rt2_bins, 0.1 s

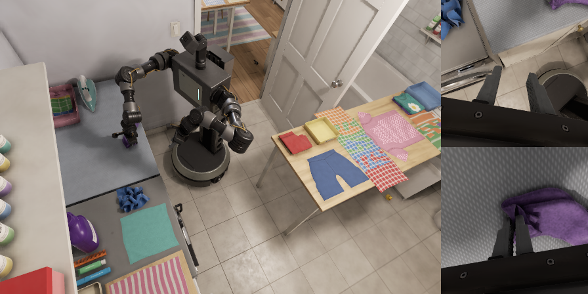R 586 -67 865, 6 -15 -99, -18 -97 14, 6. L 466 220 1070, 35 -35 -87, -80 -59 -9, 38. Base. Camera 924 897 2238, -45 -34 -83, -70 71 9

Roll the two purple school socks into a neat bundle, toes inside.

0 127 126 132 131 120 122 243 128 128 128 128 128 128 166 128 128 128
